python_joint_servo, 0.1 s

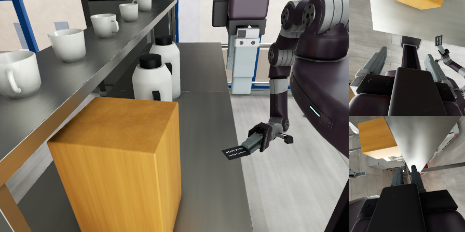R joints 83 100 42 65 -128 -73 69, 225 -161 1, 66 75 0, 1 0 -100, 22. L joints -12 0 -2 129 0 53 12, 322 134 393, 0 0 -100, 0 -100 0, 94. Torso joints 893. Camera 376 530 546, 12 -85 -52, -99 -12 -4
right.servo_j([1.447, 1.739, 0.730, 1.130, -2.239, -1.277, 1.212])
right.gripper.move(0.022)
left.servo_j([-0.202, 0.002, -0.035, 2.244, 0.000, 0.932, 0.202])
left.gripper.move(0.094)
torso.move(0.893)

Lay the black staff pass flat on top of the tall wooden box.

right.servo_j([1.449, 1.739, 0.730, 1.130, -2.243, -1.276, 1.213])
right.gripper.move(0.000)
